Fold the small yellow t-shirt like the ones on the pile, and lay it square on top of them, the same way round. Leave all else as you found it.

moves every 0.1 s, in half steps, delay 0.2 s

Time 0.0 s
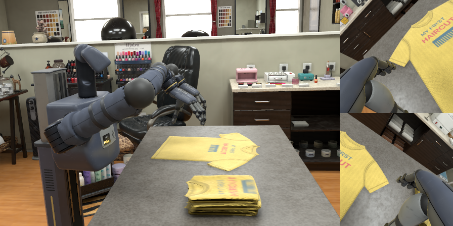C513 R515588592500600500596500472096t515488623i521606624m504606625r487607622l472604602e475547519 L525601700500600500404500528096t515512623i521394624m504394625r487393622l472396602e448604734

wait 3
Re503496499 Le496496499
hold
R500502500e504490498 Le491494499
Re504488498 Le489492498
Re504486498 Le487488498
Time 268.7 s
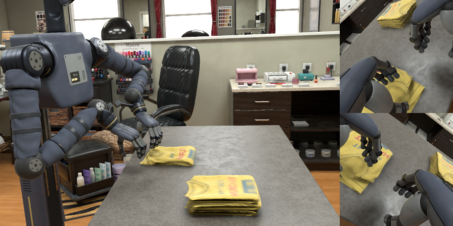C513 R459616584505599512599496488051t515514624i521580625m504579625r487580622l472582610e384602523 L471617611494599487426505567051t515486625i521421625m504420625r487420621l472419609e460555714

R525490516501494498500t500484500i500515500m500516500r500516500l500515497 L516488520498492499500t500515500i500484500m500485500r500484500l500485497
R532488524501492498500 L521486526498490499500t500514500m500486500
R536488526502492497500 L525486528498488499500
R538490525502490497500i500502500 L529488529498486499500i500498500
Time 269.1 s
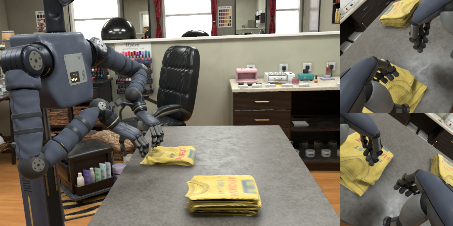C513 R462615585505599513599496491066t515507625i521588626m504588626r487588622l472591608e387602524 L473615613495599486424505565066t515493625i521412625m504413626r487412622l472410609e459553716

R541492525502490497500i500501500 L530490527498486499500
R543494526502490497500 L532494528497486501500
R546496525502490497500 L534496529498484499500
R546498525502488497500 L534500529498484499500l500501500
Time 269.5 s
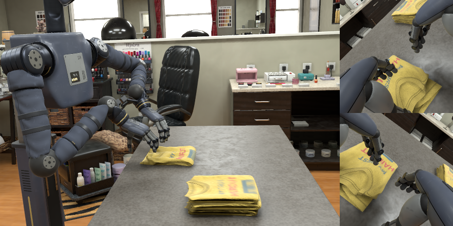C513 R470613591506599514600494497082t515498624i521595626m504595625r487596622l472596606e395602528 L479613619497599485418506557082t515502625i521404625m504405625r487404621l472404606e457547720

R544500524502488497500 L533502526498486499500
R542506523501492498500 L534504525498490499500l500499500
R541510522501494498500 L533510522499492497500
R538514518499494497500e528492504 L533514519499492497500
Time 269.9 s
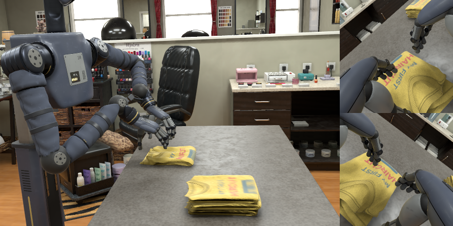C513 R480613596507598516600492506082t515498624i521595626m504595625r487596622l472597606e403600531 L486613625499599483413508548082t515502625i521404625m504405625r487404621l472405606e455543722

R535520516499494497500 L530518517499494497500
R533520515501494498500 L526518515501494498500
R527516513501494498500 L522516514500496500500
R516508505 L511510509
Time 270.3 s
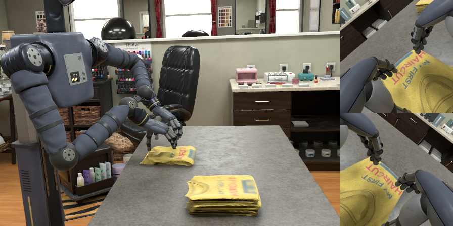C513 R488616601507598516599491510082t515498624i521595626m504595625r487596622l472597606e409599533 L493615629502598482410509543082t515502625i521404625m504405625r487404621l472403606e454542723

L502504504
hold
hold
R500500500
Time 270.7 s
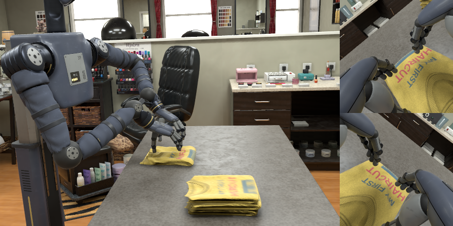C513 R492618602508598517599490513082t515498624i521595626m504595625r487596622l472597606e412598534 L496618631502598482410509542082t515502625i521404625m504405625r487404621l472403606e454542723

hold
L501500498
hold
hold
hold
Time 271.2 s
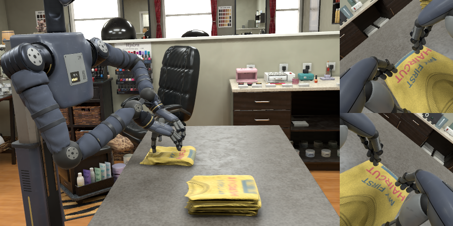C513 R492618602508598517599490513082t515498624i521595626m504595625r487596622l472597606e411598534 L496618631502598482410509542082t515502625i521404625m504405625r487404621l472403606e454542723

R500504500 L502504501
R500508500 L502510501
R500512500 L500514500
R500512500 L500514500
R500514500 L500514500500498500500
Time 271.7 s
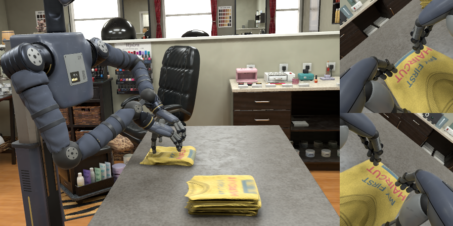C513 R492620602508598517599490513082t515498624i521595626m504595625r487596622l472597606e411598534 L496619631502598482410509542082t515502625i521404625m504405625r487404621l472403606e454542723

R500514500 L500516500
R500516500501500503500 L500516500
R500516500 L500516500
R502514501 L501516498
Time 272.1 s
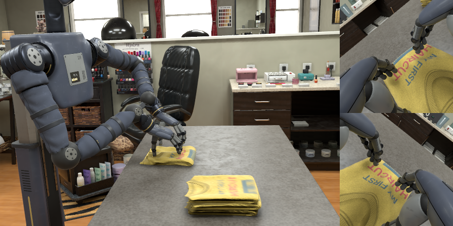C513 R492623602507598517599490513082t515498624i521595626m504595625r487596622l472597606e410598534 L496622631502598482409509541082t515502625i521404625m504405625r487404621l472403606e455544722

R500514500 L501516498501500503500
R499514502 L500516500
R499514502 L502514501
R500512500 L502514501
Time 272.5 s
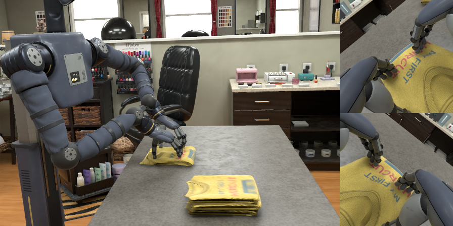C513 R492626603506598517599491513082t515498624i521595626m504595625r487596622l472597606e410599534 L497626631501598482409508541082t515502625i521404625m504405625r487404621l472403606e455547721

R501510498 L500512500
R501506498
hold
hold
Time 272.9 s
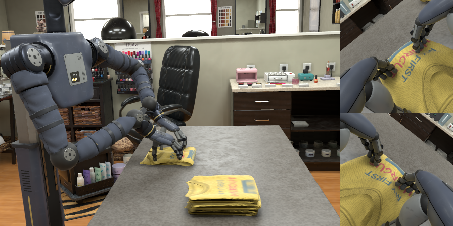C513 R492628603506598517599491513082t515498624i521595626m504595625r487596622l472597606e409599534 L497629631501598482409508541082t515502625i521404625m504405625r487404621l472403606e455548720

hold
R500502500501500503500 L501502498501500503500
R500506500501500506500 L503506499
R500506500501500506500 L502506501501500503500
R500506500499500504500 L500506500499500504500
L500504500
